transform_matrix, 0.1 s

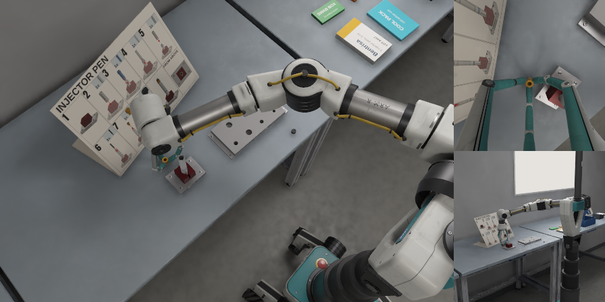R 652 140 24, 0 0 -100, -100 6 0, 13, tips 0 -13 199, 11 7 199, -10 6 199. Base. Camera 189 381 1208, 27 -30 -92, -75 -67 0
matrix: -0.062 -0.998 -0.001 0.652 -0.998 0.062 0.000 0.140 0.000 0.001 -1.000 0.024; gripper: 0.013; thumb: 0.000 -0.013 0.199; index: 0.011 0.007 0.199; middle: -0.010 0.006 0.199
base: 0.000 0.000 0.000

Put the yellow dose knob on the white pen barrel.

matrix: 0.107 -0.994 -0.002 0.651 -0.994 -0.107 0.001 0.140 -0.001 0.002 -1.000 0.050; gripper: 0.000; thumb: 0.000 -0.003 0.196; index: -0.001 -0.001 0.194; middle: 0.003 -0.002 0.194
